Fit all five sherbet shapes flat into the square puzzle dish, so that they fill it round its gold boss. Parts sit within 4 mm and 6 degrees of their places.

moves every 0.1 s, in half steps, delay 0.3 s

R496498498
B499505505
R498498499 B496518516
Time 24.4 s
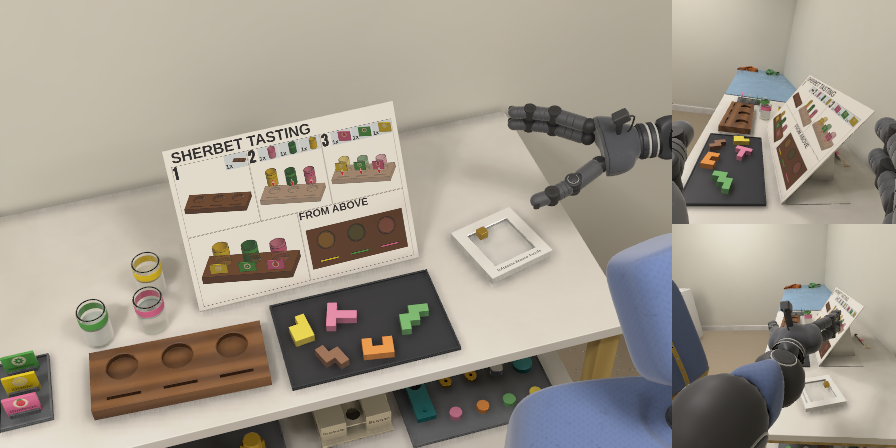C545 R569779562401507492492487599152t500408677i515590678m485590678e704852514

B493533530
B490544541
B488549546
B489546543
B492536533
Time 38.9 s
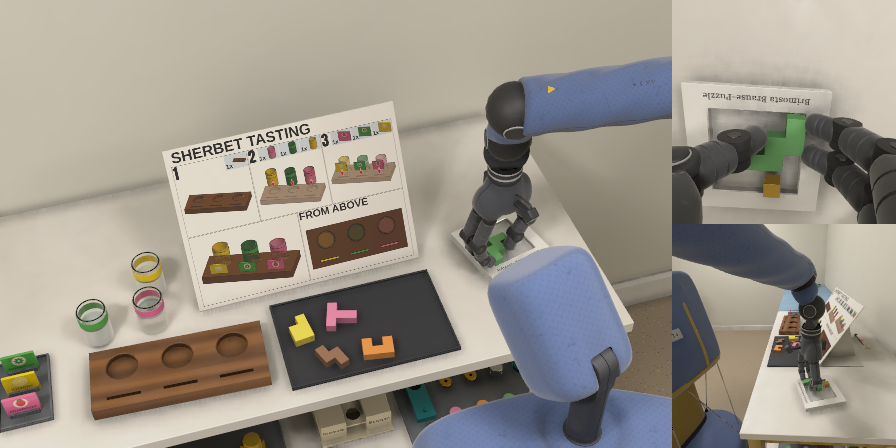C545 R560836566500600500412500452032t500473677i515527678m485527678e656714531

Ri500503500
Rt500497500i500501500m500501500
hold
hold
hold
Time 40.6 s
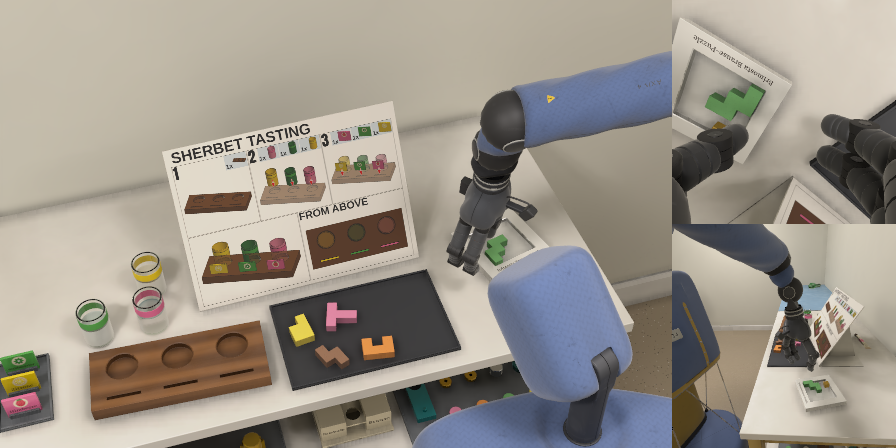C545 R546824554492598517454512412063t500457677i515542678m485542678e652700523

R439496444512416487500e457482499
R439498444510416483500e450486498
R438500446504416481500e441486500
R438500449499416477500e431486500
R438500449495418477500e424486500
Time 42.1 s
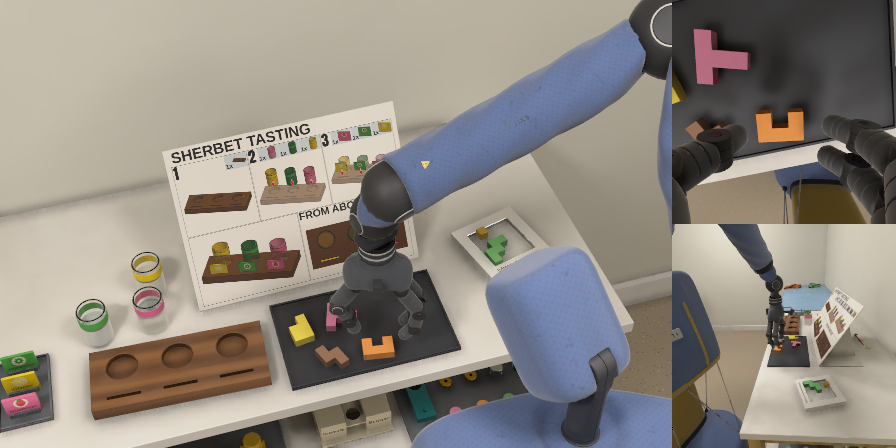C545 R502829516501600501600499502063t500456677i515542678m485542678e598690519

hold
hold
hold
R503510500
R504522501t500501500i500499500m500499500
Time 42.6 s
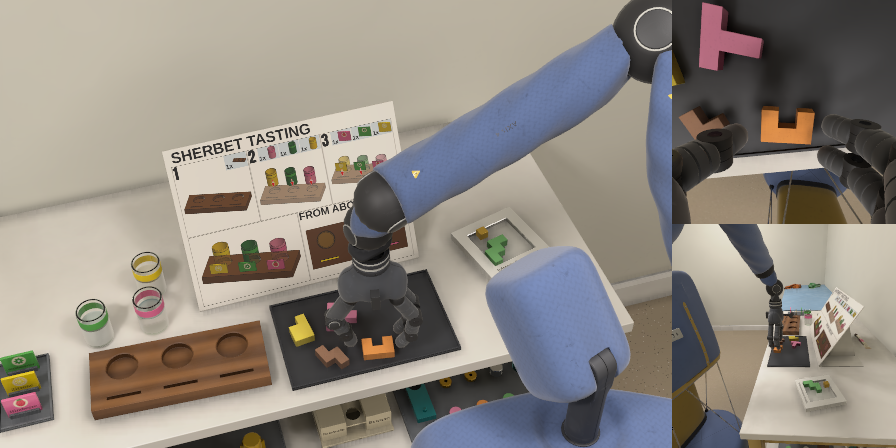C545 R502832515501600500600499509063t500456677i515542678m485542678e597691519

R504526501t500504499i500497499m500497499
R500520500t500503500i500497500m500497500
R498512499t500503500i500498500m500498500
R498508496t500501500
Ri500499500
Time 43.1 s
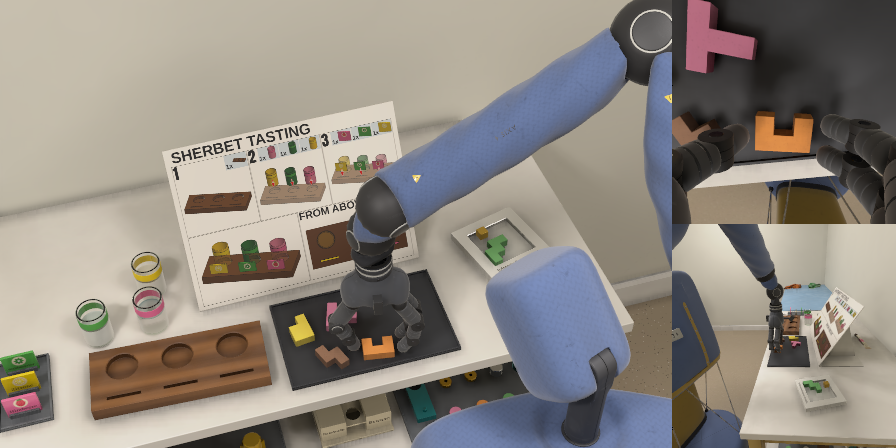C545 R503837516501600500600499508059t500459676i515540678m485540678e596694522

Rt500499500
hold
Rt500505500i500495500m500495500
Rt500505500
Rt500505500i500495500m500495500
Rt500501500i500499500m500499500
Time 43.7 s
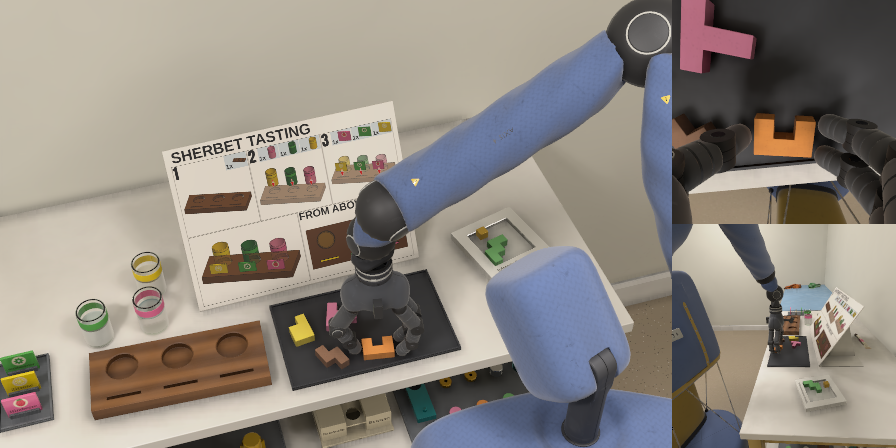C545 R503838515501600500600499508055t500461677i515538678m485538678e595695522

Rt500503499i500498499m500498499
Rt500507498i500495499m500495499
Rt500508498i500494499m500494499
hold
R498494499t500508499i500494499m500494499
R498486499
R498476499
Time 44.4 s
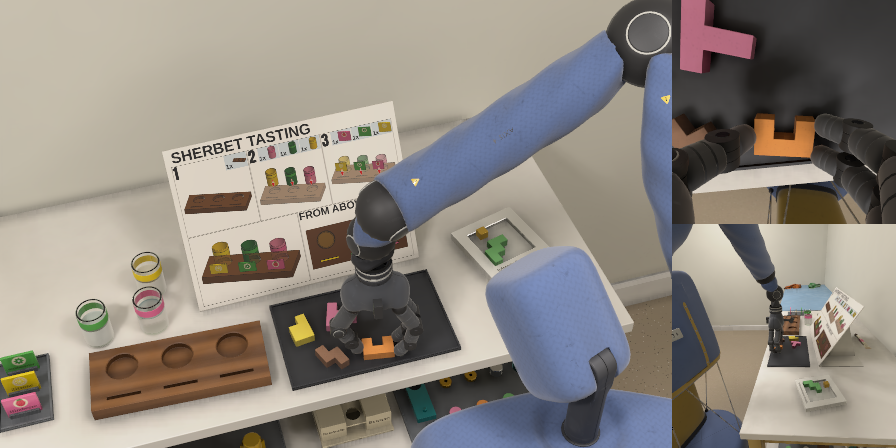C545 R503838515501600500600499508049t500464676i515535678m485535678e595695522

R498468499e514482488
R498470499e513484489
R501482498500500500500e509492494
Re504500501
R498500499
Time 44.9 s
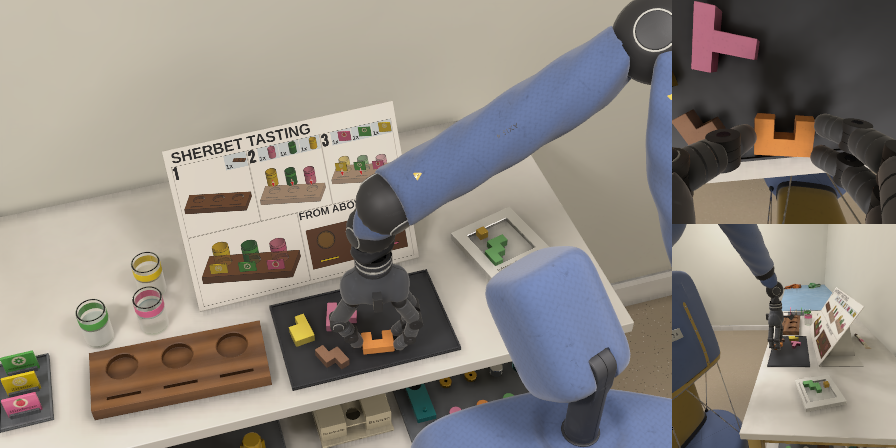C545 R502833516501600500600499509049t500464677i515535678m485535678e597691520

hold
hold
R498492499500504500500
R502486501502510501500
R508478506502522504500
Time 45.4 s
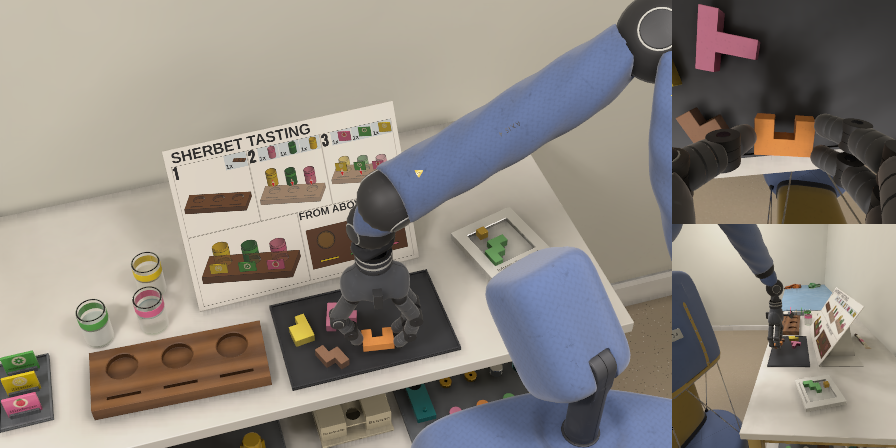C545 R503832516501600500600499509049t500464677i515535678m485535678e598691519

R516472512502534504500
R527470521505544506500
R536474528507552510500e568496504
R541482532510558514500
R542486530510562517500
